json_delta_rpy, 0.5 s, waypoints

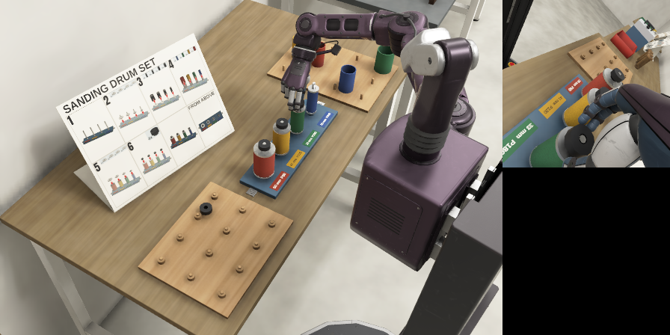R 490 -268 119, 0 0 -100, -30 95 0, 38, tips 13 14 105, 20 65 105, 5 65 105, -9 34 55, -18 33 50. Base. Camera -155 659 1107, 44 -50 -74, -75 -66 0

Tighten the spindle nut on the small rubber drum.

{"arm": {"position": {"x": -1.0, "y": 0.3, "z": -0.3}, "rotation": {"roll": -0.1, "pitch": 0.0, "yaw": 0.0}, "grip": 0.16, "thumb": {"thumb_x": 0.1, "thumb_y": 7.5, "thumb_z": 0.0}, "index": {"index_x": -0.4, "index_y": -7.6, "index_z": -0.3}, "middle": {"middle_x": 0.0, "middle_y": -8.1, "middle_z": -0.4}, "ring": {"ring_x": 0.0, "ring_y": -0.1, "ring_z": 0.0}, "little": {"little_x": -0.1, "little_y": 0.4, "little_z": -1.7}}}
